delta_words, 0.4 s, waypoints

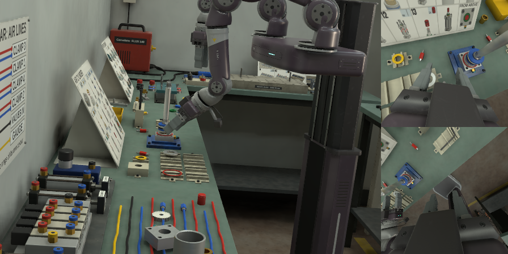R 65 271 2229, 0 100 0, 44 0 90, 40. L -20 453 1934, -63 73 27, 38 -1 92, 60. Base. Camera 543, 2 22 97, 100 -9 0

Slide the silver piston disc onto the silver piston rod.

R right 1 L left 1 down 12 near 44 ccw 1 B500500500
